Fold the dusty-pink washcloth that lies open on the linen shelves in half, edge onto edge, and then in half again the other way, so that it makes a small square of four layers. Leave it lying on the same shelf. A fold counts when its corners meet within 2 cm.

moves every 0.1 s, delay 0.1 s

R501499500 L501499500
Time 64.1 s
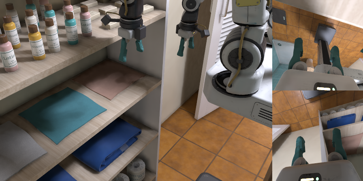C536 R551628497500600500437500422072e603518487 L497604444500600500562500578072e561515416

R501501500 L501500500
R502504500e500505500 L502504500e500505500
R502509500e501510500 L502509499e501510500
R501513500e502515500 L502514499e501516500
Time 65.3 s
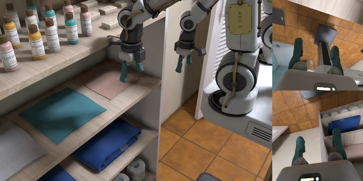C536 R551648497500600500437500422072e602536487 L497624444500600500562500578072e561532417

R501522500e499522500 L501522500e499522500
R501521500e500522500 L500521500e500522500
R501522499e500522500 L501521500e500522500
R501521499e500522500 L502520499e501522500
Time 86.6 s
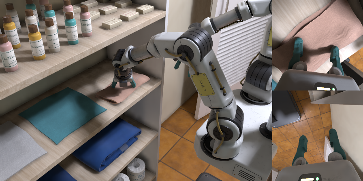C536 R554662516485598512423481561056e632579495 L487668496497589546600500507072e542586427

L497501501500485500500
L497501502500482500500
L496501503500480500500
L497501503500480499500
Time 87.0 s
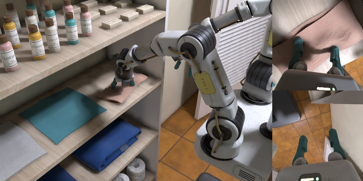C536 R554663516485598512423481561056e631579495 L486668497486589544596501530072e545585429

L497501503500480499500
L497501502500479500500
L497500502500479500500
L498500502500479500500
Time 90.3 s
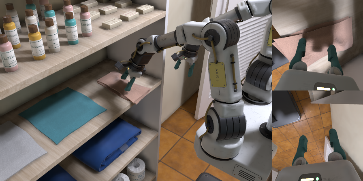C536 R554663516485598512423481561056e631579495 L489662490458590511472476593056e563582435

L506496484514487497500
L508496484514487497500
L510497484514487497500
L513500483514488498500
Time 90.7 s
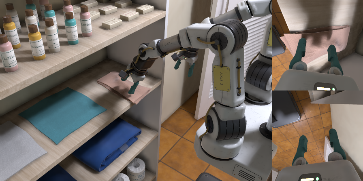C536 R554663516485598512423481561056e631579495 L492660484458588521455460580056e564579425

L517503483514488498500
L520504483514488497500
L520504484513489497500
L516503488510492498500
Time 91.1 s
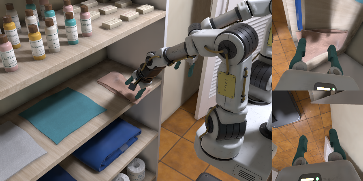C536 R554663516485598512423481561056e631579495 L498661477457585531441447562056e566578411

L511502492506495499500
L506501497503497499500
hold
L501500500
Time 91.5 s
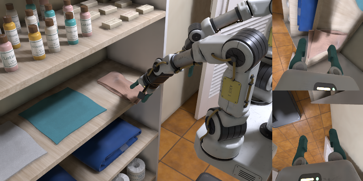C536 R554662516485598512423481561056e631579495 L502662473455582536436443550056e569578404

hold
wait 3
L500500499
hold
L500500499
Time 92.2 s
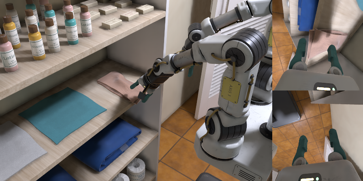C536 R554662516485598512423481561056e631579495 L502663473456582536435443550056e569578405

hold
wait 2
L501504501
L500510503500500501500
L498515506
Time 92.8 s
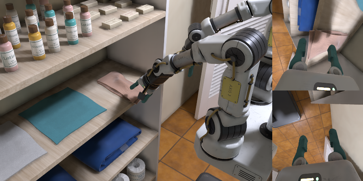C536 R554662516485598512423481561056e631579495 L502663473456582536435443550056e569578405

L495517508499501501500
L491513510
L488507510
L491497507
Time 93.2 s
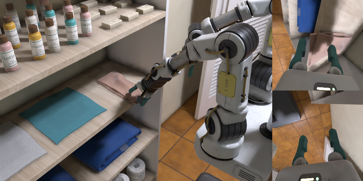C536 R554663516485598512423481561056e631579495 L500670477455582535436443551056e566578415

L496490502
L500487499
L501489499
L501493500
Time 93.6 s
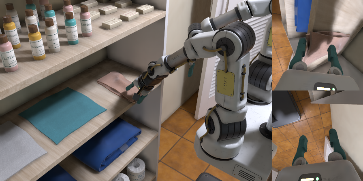C536 R554663516485598512423481561056e631579495 L498668478455582536436443551056e566578416

hold
hold
hold
L501500499501500500460
L502500498501500500460
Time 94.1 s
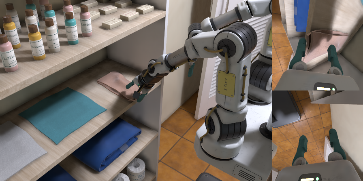C536 R554663516485598512423481561056e631579495 L498666479455582536436443551056e566578415

L503500497500500500460
L504500497
L504501497500500500460
L504501497500500500470
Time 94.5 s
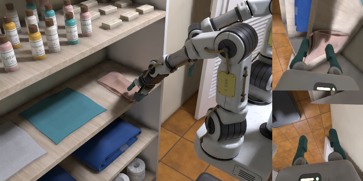C536 R554663516485598512423481561056e631579495 L498666478455582536436442551030e566578414

L504501497
L504501497
L503500497
L503498498
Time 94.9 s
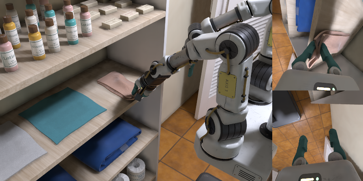C536 R554663516485598512423481561056e631579495 L500667477455582536436442551005e567578413

L504491497499500498500
L505484496498500497500
L505474496498500496500
L504468497497500496500e502502477
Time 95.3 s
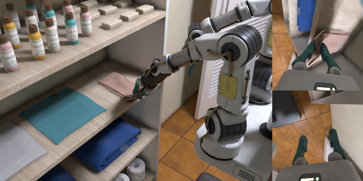C536 R554663516485598512423481561056e631579495 L501664476457583535435444552005e568578409

L501464499497500496500
L498463502497500497500
L497470503498500498500
L498479502
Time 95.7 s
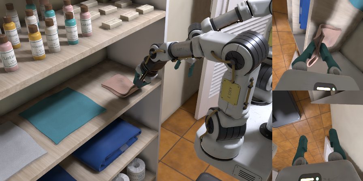C536 R554662516485598512423481561056e631579495 L501650475461587532432450554005e568578402

L499489501
hold
hold
hold
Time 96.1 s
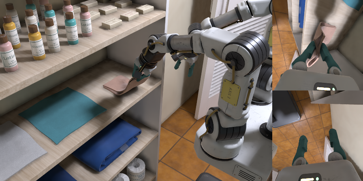C536 R554663516485598512423481561056e631579495 L501645476462587531432451554005e568578401

L495501505500499500500
L488502511501498501500
L479504519502497503500
L474506523502497504500
L474510525502496503500
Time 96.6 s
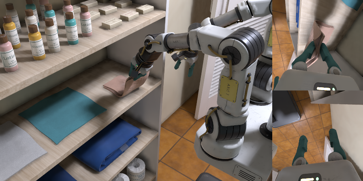C536 R554662516485598512423481561056e631579495 L496646480460586531431450552005e567578409

L476514523501496502500
L478517520500496500500
L480518517499497498500
L482518514499498497500
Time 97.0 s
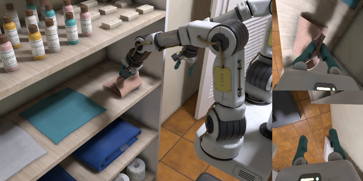C536 R554663516485598512423481561056e632579495 L486652490457586529430448549005e564580426

L484516512499499497500
L486512510499500498500
L488508509499500498500
R501499499 L492506506
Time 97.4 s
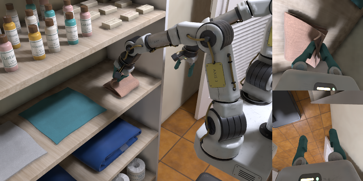C536 R554663516485598512423481561056e632579495 L479658495460588526427453549005e558584438

L496507503
L498506501
L500504500
L501502499
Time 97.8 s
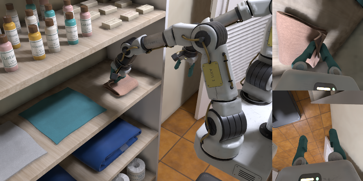C536 R554662516485598512423481561056e632579495 L476661497461589526426453549005e556586442

L501501499
hold
hold
L500499499500500500518
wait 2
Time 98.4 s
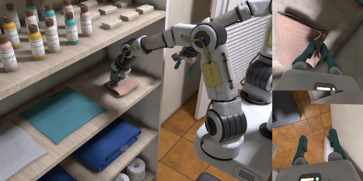C536 R554662516485598512423481561056e632579495 L476662497461589526426453549005e556586442

hold
hold
L501499500
hold
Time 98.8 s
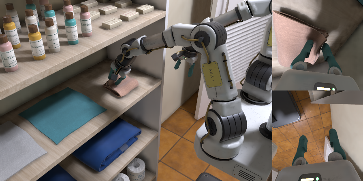C536 R554663516485598512423481561056e632579495 L476662497461589526426454549023e556586442

hold
hold
L501498499
hold
hold
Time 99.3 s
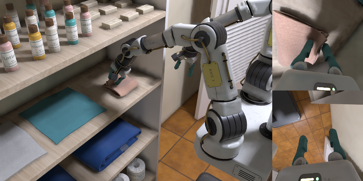C536 R554662516485598512423481561056e632579495 L476662497461589526426453549023e556586442

L500499500
L500498500501500501500
L499495500502500502500
L499492500503500504500
L498489498503501505500
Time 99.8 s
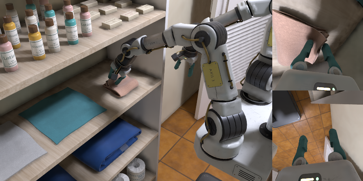C536 R554663516485598512423481561056e632579495 L476661498460588527427452548023e556586441

L497485494504502506500
L496483489504504505500
L496483486503505504500
L497486486502505503500
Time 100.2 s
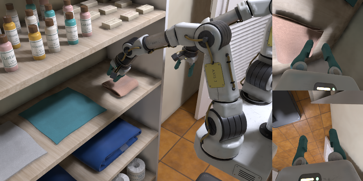C536 R554662516485598512423481561056e632579495 L475655495455583533433444548023e558583435

L498490490501503502500
L499494494501502501500
hold
hold
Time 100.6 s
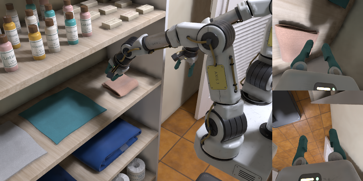C536 R554662516485598512423481561056e632579495 L474652492454581536436441550023e558582431

L501499499
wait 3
L506500495499500499534
L512501489498500498500
L522502481497500497500
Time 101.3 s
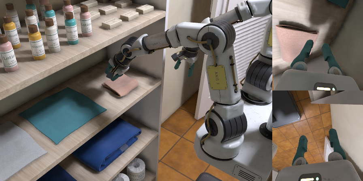C536 R554663516485598512423481561056e632579495 L474652491455581536436442550023e559581431

L531504474496500496500
L538506468495500494500
L539507466495500493500
L540509466494500492500
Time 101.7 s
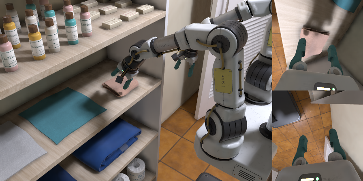C536 R554662516485598512423481561056e632579495 L485654481459585532433448553057e564578420

L541511467492500491500
L540513468491500489500
L536514471491500489500
L528511478493500491500
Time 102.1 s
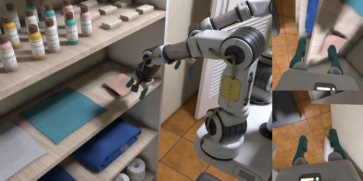C536 R554662516485598512423481561056e631579495 L503659466471593523427463558057e570578404

L519507486495500494500
L510503493
L504501497
L501500499499500499500
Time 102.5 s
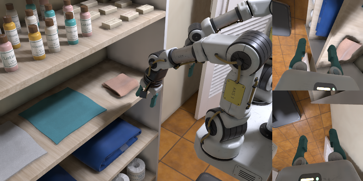C536 R554662516485598512423481561056e632579495 L510662461478596518425472560057e571578402

hold
hold
hold
hold
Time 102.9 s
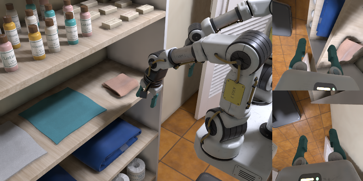C536 R554662516485598512423481561056e632579495 L510662461479596517425473560057e571578402

hold
hold
hold
hold
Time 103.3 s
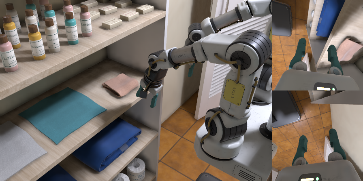C536 R554662516485598512423481561056e632579495 L510662461479596517425473560057e571578402

hold
hold
hold
hold
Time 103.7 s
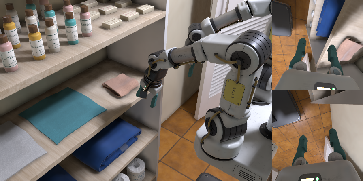C536 R554662516485598512423481561056e632579495 L510662461479596517425473560057e571578402

done
